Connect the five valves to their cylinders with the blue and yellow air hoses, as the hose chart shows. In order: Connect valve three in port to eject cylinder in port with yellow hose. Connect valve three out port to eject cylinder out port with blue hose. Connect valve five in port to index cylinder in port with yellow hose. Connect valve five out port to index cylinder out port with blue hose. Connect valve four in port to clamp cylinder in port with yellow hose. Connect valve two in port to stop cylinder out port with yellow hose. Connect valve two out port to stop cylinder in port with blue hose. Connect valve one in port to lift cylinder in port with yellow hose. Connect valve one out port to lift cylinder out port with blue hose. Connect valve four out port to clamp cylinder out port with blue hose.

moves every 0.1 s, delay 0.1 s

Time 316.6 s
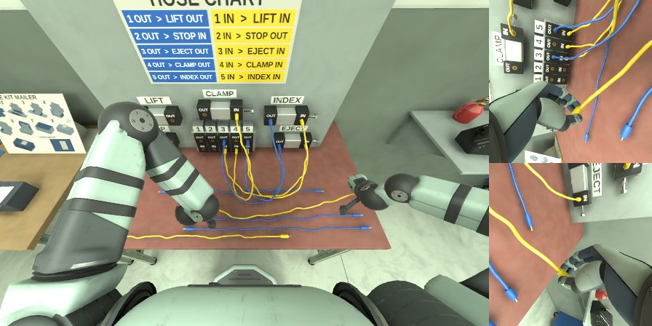C554 R604644326550586501493503600008t511527604i521547605m506549605r492536547e623560261 L454648324455588515472502404008t510473604i520453605m506452606r492464547e450551311 E500554

R452478500498488499500 L496486504500508502500e492476492
R453478500498489500500 L495487504500508501500e479480492
R453478499497488499500 L494488504500509500500
R452478499497488499500 L493488504499509500500
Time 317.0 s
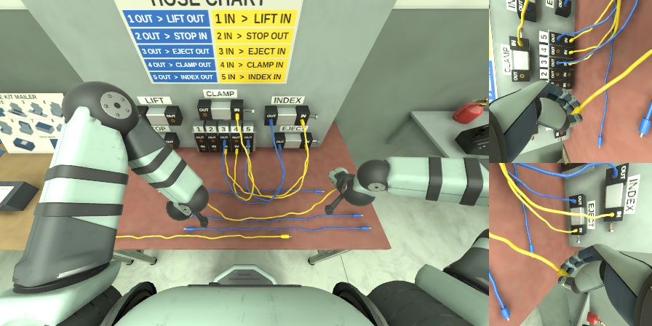C554 R584634327551585508475506597008t511528604i521547605m506549605r492536547e613548277 L453642326455587521460501408008t510473604i520453605m504452606r492464547e447541307 E500554

R451478500498489499500 L492489504499509500500
R451477500498488499500t504522491i497491496m498489494e465477519 L493489504499509500500
R453477499498488500500 L493488505499510500500
R455478499498487500500 L494486505500512500500
